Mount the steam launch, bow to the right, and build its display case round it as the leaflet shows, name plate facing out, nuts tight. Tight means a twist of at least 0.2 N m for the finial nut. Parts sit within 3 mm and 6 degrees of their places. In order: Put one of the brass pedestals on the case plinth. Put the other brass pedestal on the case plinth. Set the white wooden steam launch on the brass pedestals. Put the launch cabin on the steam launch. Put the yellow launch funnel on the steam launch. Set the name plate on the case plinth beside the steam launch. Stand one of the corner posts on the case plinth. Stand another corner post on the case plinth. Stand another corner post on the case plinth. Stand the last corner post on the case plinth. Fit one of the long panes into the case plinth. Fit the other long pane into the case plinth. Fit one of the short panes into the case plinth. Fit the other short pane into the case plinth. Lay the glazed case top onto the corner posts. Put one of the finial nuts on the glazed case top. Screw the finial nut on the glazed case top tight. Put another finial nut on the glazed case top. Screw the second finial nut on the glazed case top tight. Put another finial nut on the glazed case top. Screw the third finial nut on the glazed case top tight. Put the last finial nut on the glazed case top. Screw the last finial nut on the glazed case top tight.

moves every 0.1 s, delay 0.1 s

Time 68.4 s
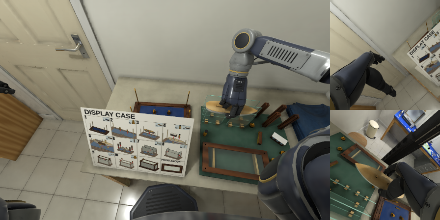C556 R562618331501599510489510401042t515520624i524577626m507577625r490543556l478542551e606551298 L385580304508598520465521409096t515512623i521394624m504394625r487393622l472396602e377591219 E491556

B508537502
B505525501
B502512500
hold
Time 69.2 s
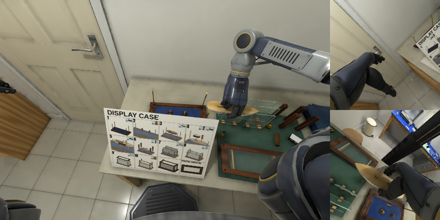C556 R562618331501599510489510401042t515520624i524577626m507577625r490543556l478542551e609551297 L386579304507598520464521409096t515512623i521394624m504394625r487393622l472396602e379591219 E491556

R498499499
hold
hold
R495499503
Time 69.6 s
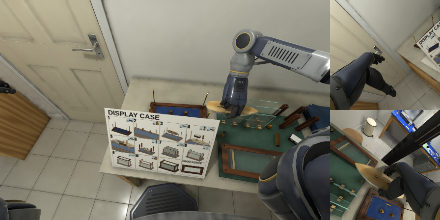C556 R562618331501599510489510401042t515520624i524577626m507577625r490543556l478542551e610551297 L386580304508598520464521409096t515512623i521394624m504394625r487393622l472396602e381591219 E491556

R486499509
R474498516501499500500
R463497522501498499500e472500530
R455498525502498499500e463500535
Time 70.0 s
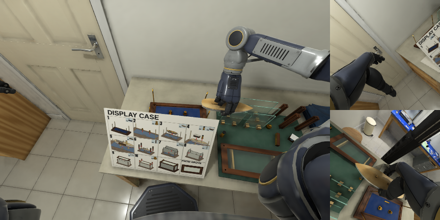C556 R558618334501599510489510401042t515520624i524577626m507577625r490543556l478542551e605552303 L386580304508598520464521409096t515512623i521394624m504394625r487393622l472396602e380591219 E491556

R450501525e460504533
R450508524501499500500e454508532
R454517523499499500500e452514528
R460528521497499500500e451521523
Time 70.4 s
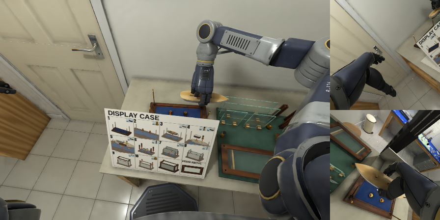C556 R537618345502599512492512401042t515520624i524577626m507577625r490543556l478542551e587554318 L386580304508598520464521409096t515512623i521394624m504394625r487393622l472396602e381591219 E491556

R466538518497499501500e452524518
R474546513497499501500
R482549509497499500500
R489547505498499500500
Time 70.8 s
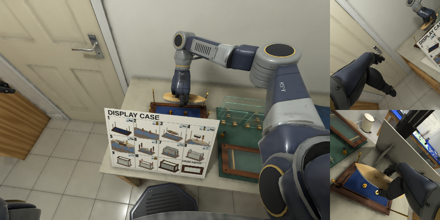C556 R519635355502600506493506400042t515520624i524577626m507577625r490543556l478542551e566565325 L386580303508598520464521409096t515512623i521394624m504394625r487393622l472396602e381591219 E491556

R495539502
R499526500500499500500e484512498
R500514499
R501505499
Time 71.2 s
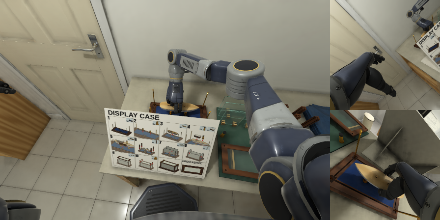C556 R515652356502600503494503400041t515520624i524577626m507577625r490543556l478542551e555575325 L386580303508598520464521409096t515512623i521394624m504394625r487393622l472396602e381591219 E491556

hold
hold
R501499499
hold
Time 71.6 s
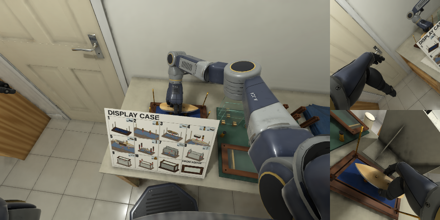C556 R515654356502600504495504400041t515520624i524577626m507577625r490543556l478542551e554576325 L386580303508598520464521409096t515512623i521394624m504394625r487393622l472396602e381591219 E491556

R501500499
R501500499
R500500500
R500500500
R501501500
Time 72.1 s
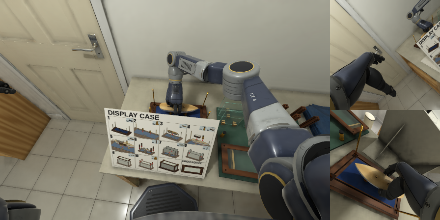C556 R515654357502600504495504400041t515520624i524577626m507577625r490543556l478542551e553576325 L386580303508598520464521409096t515512623i521394624m504394625r487393622l472396602e381591219 E491556

R501501500
R501502499
R501502499
R501502499
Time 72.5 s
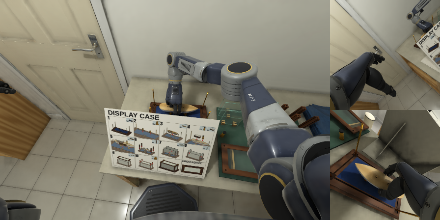C556 R514655357502600503495503400041t515520624i524577626m507577625r490543556l478542551e552577325 L386580303508598520464521409096t515512623i521394624m504394625r487393622l472396602e381591219 E491556

R501503499
R501503499
R501502499
R501502499
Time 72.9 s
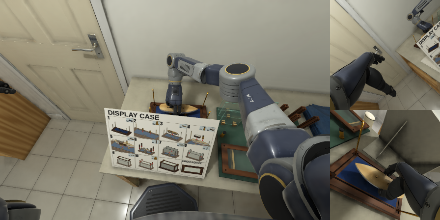C556 R514657357502600503495504400041t516520624i524577626m507577625r490543556l478542551e551578325 L386580303508598520464521409096t515512623i521394624m504394625r487393622l472396602e381591219 E491556

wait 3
Rt501508499i500496499m500496499
Rt499500500i500499500m500499500
Rt500499500i500502500m500501500
R501500499t500498500i500503500m500503500
Rt500497500i500504500m500504500
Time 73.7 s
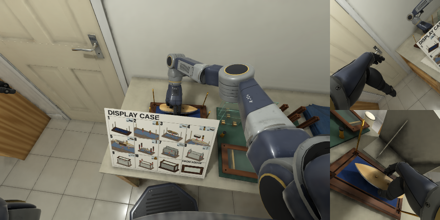C556 R514657357502600504495504400045t516518624i524578626m507578625r490543556l478542551e551578325 L386580303508598520464521409096t515512623i521394624m504394625r487393622l472396602e381591219 E491556

Rt500491500i500506500m500507500r500499502l500499501
Rt500492500m500504500r500497503l500499504
Rr500499505l500499503
Rr500499503l501499505
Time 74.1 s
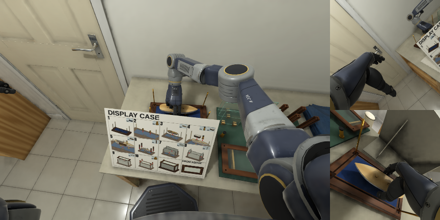C556 R514658357502600503495504400059t515510624i524584626m507584625r490541559l478541554e550578325 L386580303508598520464521409096t515512623i521394624m504394625r487393622l472396602e381591219 E491556

Rr500500502
R501498498r500500502l501499504
R501495498r500500502
R503489499500501500500r500500502
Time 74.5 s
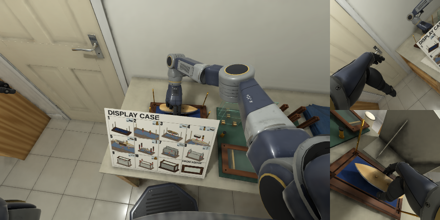C556 R514657357502600503495504400060t515509624i524585626m507584625r490541562l479539558e551578325 L386580303508598520464521409096t515512623i521394624m504394625r487393622l472396602e381591219 E491556

R506482499500504500500r500500502l500500501
R511476500500509501500r500500502
R518473500500515501500r500500502e533486499
R525472500500521501500e541485496
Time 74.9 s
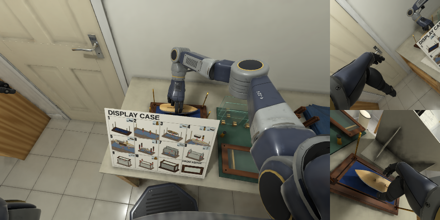C556 R518649357502600503485504401060t515509624i524585626m507584625r490541565l479539560e558575325 L386580303508598520464521409096t515512623i521394624m504394625r487393622l472396602e381591219 E491556

R529473499499526501500e546488490
R529474499499528501500e546491485
R529475499500528502500e545491483
R528476498500528502500
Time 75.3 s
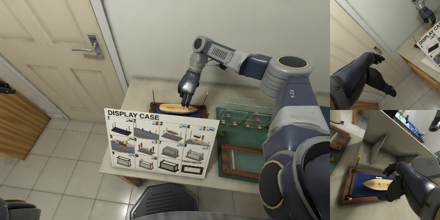C556 R529637358502600502447503415060t515509624i524585626m507584625r490541566l479539560e578569321 L386580303508598520464521409096t515512623i521394624m504394625r487393622l472396602e381591219 E491556

R526477497500527502500
R525478497500527503500
R526479496500527503500e535492472
R527479496501528502500e534491468
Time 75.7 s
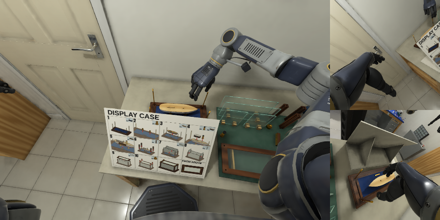C556 R541626357499600502417501445060t515509624i524585626m507584625r490541566l479539560e597565310 L386579303508598520464521409096t515512623i521394624m504394625r487393622l472396602e380590219 E491556

R526480495501528503500e532492465
R520484496501522503500e523502471
R509493498501510501500e508520486
R501499499e498531496
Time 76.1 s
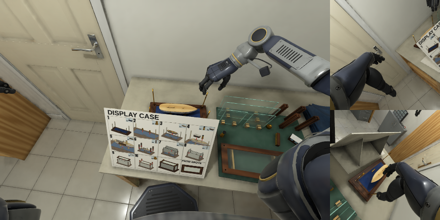C556 R550619356497600504403498476060t515509624i524585626m507584625r490541566l479539560e611563296 L386580304508598520464521409096t515512623i521394624m504394625r487393622l472396602e380591219 E491556

Re493532501
Re491532501
Re489532501
Re486531502
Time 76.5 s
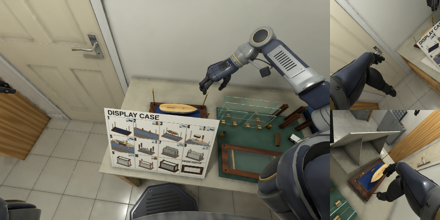C556 R550619356497600504402498478060t515509624i524585626m507584625r490541566l479539560e609577294 L386580304508598520464521409096t515512623i521394624m504394625r487393622l472396602e380591219 E491556

Re484529503
Re483527503
Rt500498500i500501500m500502500e481525504
R508494498501509501500t500491500i500509500m500509500e491521493
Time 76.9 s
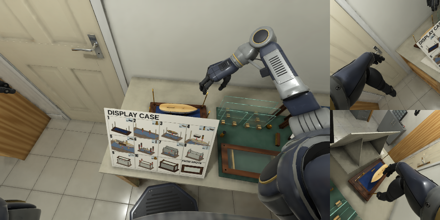C556 R550619356497600505402498478060t515509624i524585626m507584625r490541566l479539560e602590295 L386580304508598520464521409096t515512623i521394624m504394625r487393622l472396602e380591219 E491556

R519486495502521502500e506514479
R526482493503528502500
R526483493503529502500i500501500
R526484494503529502500
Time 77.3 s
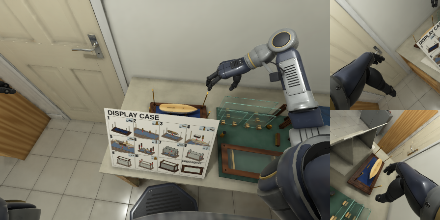C556 R559614354497600509401496511077t515501624i524593626m507593625r490541566l479539560e603598287 L386580303508598520464521409096t515512623i521394624m504394625r487393622l472396602e380591219 E491556

R525486494503529501500
R524488494504528501500e505509473
R524489494504528500500e504508474
R525491493503528500500
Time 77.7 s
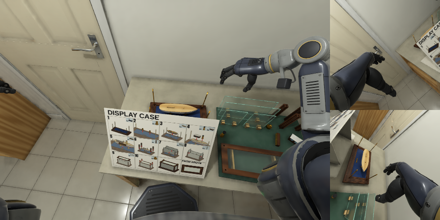C556 R570608352500599515415492552078t515500624i524593626m507593625r490541566l479539560e606603275 L386580304508598520464521409096t515512623i521394624m504394625r487393622l472396602e380591219 E491556

R526493493503528500500
R526495494502527500500
R525496495502526499500e494509489
R524498495501524499500
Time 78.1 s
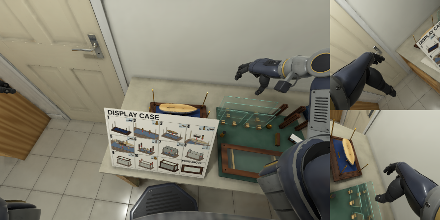C556 R581605350507598517445489583078t515500624i524593626m507593625r490541566l479539560e605607266 L386580304508598520464521409096t515512623i521394624m504394625r487393622l472396602e380591220 E491556

R522500495500522499500
R521501496500521499500
R520502496500520500500
R521503496500520500500
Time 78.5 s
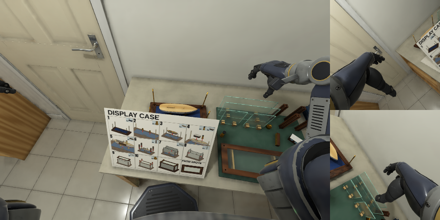C556 R592605349513598514476489596078t515500624i524593626m507593625r490541566l479539560e603610262 L386580304508598520464521409096t515512623i521394624m504394625r487393622l472396602e380591219 E491556

R523505496500521500500
R526507495499524501500
R528509495499526502500
R530511495499527502500e498503499
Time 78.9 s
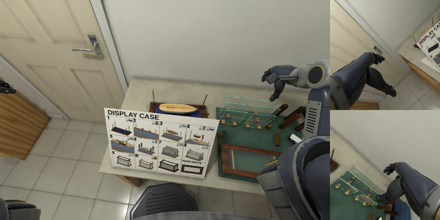C556 R603608347516598508511490599078t515500624i524593626m507593625r490541566l479539560e601612261 L386580304508598520464521409096t515512623i521394624m504394625r487393622l472396602e380591219 E491556

R532513494499528502500e498502499
R533515493499529503500e496503501
R532516492500529503500e495504502
R532518492500529503500e495504503
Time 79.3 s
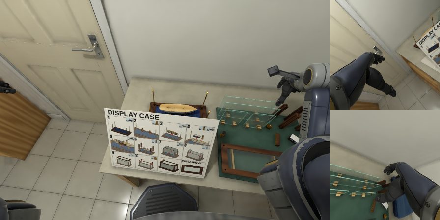C556 R617614344513599500553493585078t515500624i524593626m507593625r490541566l479539560e599614261 L386580304508598520464521409096t515512623i521394624m504394625r487393622l472396602e380591219 E491556

R531519491500529503500e495504504
R530521490501529503500e495504504
R530522490501528503500e496503504
R529523489501528502500e496502505
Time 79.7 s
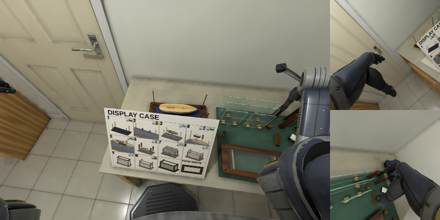C556 R630623340507600497585496553078t515500624i524593626m507593625r490541566l479539560e597615262 L386580304508598520464521409096t515512623i521394624m504394625r487393622l472396602e380591219 E491556

R528524488502529502500e496502505
R527525487502528502500e497502505
R526526486502527501500e497501506
R524526486502527501500e498500507
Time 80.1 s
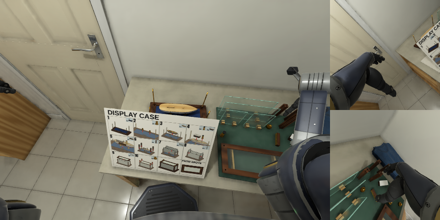C556 R643634335502600497599499512078t515500624i524593626m507593625r490541566l479539560e595616264 L386580304508598520464521409096t515512623i521394624m504394625r487393622l472396602e380591219 E491556

R523527486501527501500e499498509
R522527485501527500500e500497510
R521528484501527500500e501497510
R520528484501526500500e503496511
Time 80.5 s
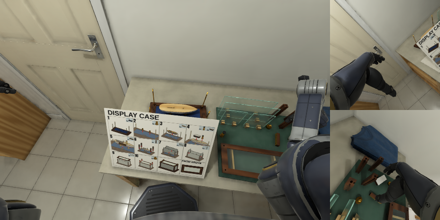C556 R653647329499600499595500470078t515500624i524593626m507593625r490541566l479539560e595616268 L386580304508598520464521409096t515512623i521394624m504394625r487393622l472396602e380591219 E491556

R518527485501525499500e503494512
R516526485500523499500
R514524486500520500500
R510518489501516500500
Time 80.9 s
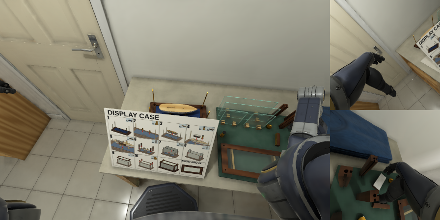C556 R660658323499600500580500440078t515500624i524593626m507593625r490541566l479539560e596613273 L386580304508598520464521409096t515512623i521394624m504394625r487393622l472396602e380591219 E491556

R506511493500510500500
R502505496500505500500
R501501498
hold
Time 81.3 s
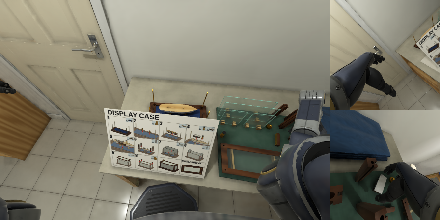C556 R663664320499600500568501427078t515500624i524593626m507593625r490541566l479539560e597611277 L386580304508598520464521409096t515512623i521394624m504394625r487393622l472396602e380591219 E491556

hold
R500502498
R500506498500500499500
R500510497
R499511497
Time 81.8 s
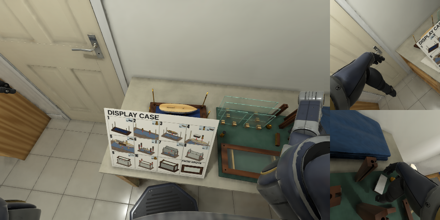C556 R663666320500600500568500427078t515500624i524593626m507593625r490541566l479539560e597611277 L386580304508598520464521409096t515512623i521394624m504394625r487393622l472396602e380591219 E491556

R499510498
R500508499
R500506499
R500503499
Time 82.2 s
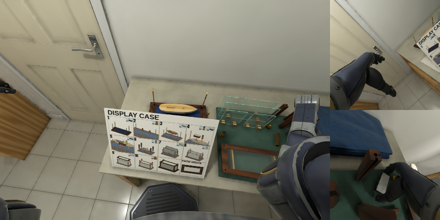C556 R663670319500600500568500427078t515500624i524593626m507593625r490541566l479539560e596612277 L386580304508598520464521409096t515512623i521394624m504394625r487393622l472396602e380591219 E491556

hold
R500500499
Rt500505500i500497500m499496500
Rt500506500i500496500m499495500
Ri500496500m500495500
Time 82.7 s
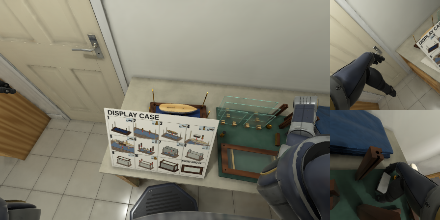C556 R663671319500600500568500427078t515500624i524593626m507593625r490541566l479539560e596612277 L386580304508598520464521409096t515512623i521394624m504394625r487393622l472396602e380591219 E491556

Rt499505500i500496500m500495500
Rt499505500i500496500m500495500
Rt500505500i500496500m500495500
Rt500505500i500496500m500495500
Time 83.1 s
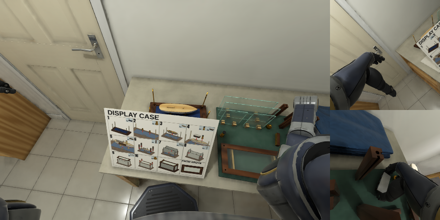C556 R663671319500600500568500427063t515508624i524587626m506585625r490541566l479539560e596612277 L386580304508598520464521409096t515512623i521394624m504394625r487393622l472396602e380591219 E491556

Rt500499500i500496500m500500499
Rt500501500i500501500m500499500
R500498499t500506500i500499500m500497500r500500499l500500499
R500497499t501511500i499497500m500495500r500500497l501500497
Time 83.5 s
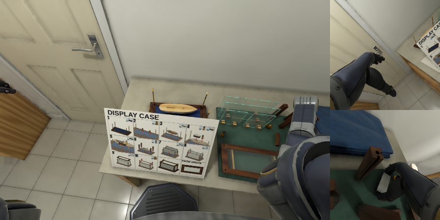C556 R663671319500600500568500427061t515508624i524584626m506584625r490541566l479539560e596612277 L386580304508598520464521409096t515512623i521394624m504394625r487393622l472396602e380591219 E491556

R500495499
R500493499i500495500m500495499r500500497l501501497
R500490499m500494499r500500497
R500488499l500500498
